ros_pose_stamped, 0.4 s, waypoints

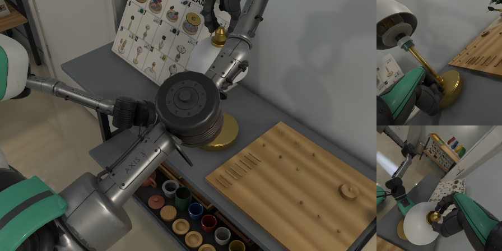R 612 -117 318, 1 -2 -100, 10 100 -1, 27, tips 15 26 124, 24 68 125, 6 68 125, -10 40 66, -21 39 59. L 573 -94 22, 45 -24 -86, -76 40 -51, 0, tips 21 -44 80, 17 -51 125, 6 -44 75, -10 -40 66, -23 -39 60. Base. Camera -13 -540 770, 55 45 -71, 64 -77 1
right_pose: {position: {x: 0.6117, y: -0.1168, z: 0.3182}, orientation: {x: 0.049, y: 0.999, z: -0.008, w: 0.006}}
right_gripper: {position: 0.0270}
right_thumb: {thumb_x: 0.0149, thumb_y: 0.0259, thumb_z: 0.1242}
right_index: {index_x: 0.0242, index_y: 0.0680, index_z: 0.1251}
right_middle: {middle_x: 0.0064, middle_y: 0.0677, middle_z: 0.1251}
right_ring: {ring_x: -0.0095, ring_y: 0.0403, ring_z: 0.0656}
right_little: {little_x: -0.0215, little_y: 0.0388, little_z: 0.0593}
left_pose: {position: {x: 0.5727, y: -0.0941, z: 0.0224}, orientation: {x: -0.500, y: 0.824, z: -0.228, w: 0.137}}
left_gripper: {position: 0.0000}
left_thumb: {thumb_x: 0.0209, thumb_y: -0.0444, thumb_z: 0.0803}
left_index: {index_x: 0.0167, index_y: -0.0508, index_z: 0.1253}
left_middle: {middle_x: 0.0059, middle_y: -0.0436, middle_z: 0.0746}
left_ring: {ring_x: -0.0102, ring_y: -0.0403, ring_z: 0.0662}
left_little: {little_x: -0.0226, little_y: -0.0387, little_z: 0.0598}
base: {forward: 0.0000, left: 0.0000, turn_left: 0.000}

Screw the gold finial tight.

right_pose: {position: {x: 0.6152, y: -0.1175, z: 0.3150}, orientation: {x: 0.119, y: 0.993, z: -0.005, w: 0.005}}
right_gripper: {position: 0.0190}
right_thumb: {thumb_x: 0.0150, thumb_y: 0.0273, thumb_z: 0.1242}
right_index: {index_x: 0.0232, index_y: 0.0604, index_z: 0.1252}
right_middle: {middle_x: 0.0064, middle_y: 0.0661, middle_z: 0.1255}
right_ring: {ring_x: -0.0095, ring_y: 0.0403, ring_z: 0.0657}
right_little: {little_x: -0.0213, little_y: 0.0387, little_z: 0.0593}
left_pose: {position: {x: 0.5753, y: -0.0931, z: 0.0028}, orientation: {x: -0.503, y: 0.827, z: -0.215, w: 0.132}}
left_thumb: {thumb_x: 0.0215, thumb_y: -0.0444, thumb_z: 0.0800}
left_index: {index_x: 0.0167, index_y: -0.0505, index_z: 0.1244}
left_middle: {middle_x: 0.0057, middle_y: -0.0432, middle_z: 0.0738}
left_ring: {ring_x: -0.0101, ring_y: -0.0402, ring_z: 0.0670}
left_little: {little_x: -0.0222, little_y: -0.0384, little_z: 0.0602}
